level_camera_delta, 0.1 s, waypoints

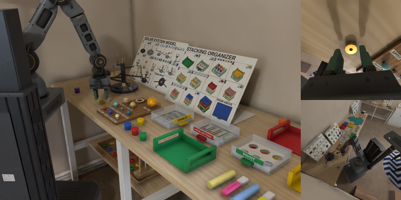R -261 484 1287, 0 100 0, 100 0 -8, 40. Base. Camera 1285, -1 37 93, 100 2 0

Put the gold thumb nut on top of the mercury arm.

R500510500500501501500 B500500500
